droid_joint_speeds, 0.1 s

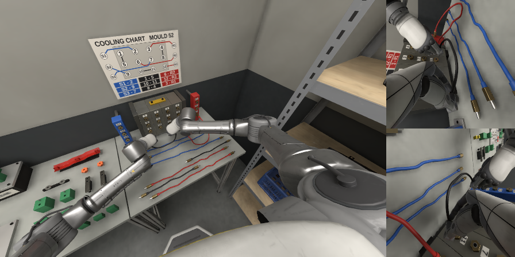R joints 51 38 -69 92 47 -43 -52, 728 -95 78, 68 -13 -72, -18 92 -34, 0, tips 18 40 122, 19 62 124, 7 49 68, -11 47 60. L joints 30 27 -55 98 0 -55 0, 673 87 67, 55 33 -77, -51 86 0, 0, tips 18 -40 123, 19 -62 124, 7 -48 69, -11 -46 61. Torso joints 873. Base. Camera 133 -26 712, 65 -22 -73, -32 -95 0

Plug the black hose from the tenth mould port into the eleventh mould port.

[0.01, 0.00, 0.00, -0.02, 0.02, 0.01, -0.01, 1.00, 0.000, 0.000, 0.000, 0.000, 0.000, 0.000, 0.000, 0.000, 0.000, 0.000, 0.000, 0.000, 0.00, 0.00, 0.00, 0.00, 0.00, 0.00, 0.00, 1.00, 0.000, 0.000, 0.000, 0.000, 0.000, 0.000, 0.000, 0.000, 0.000, 0.000, 0.000, 0.000, 0.000, 0.000, 0.000, 0.00]
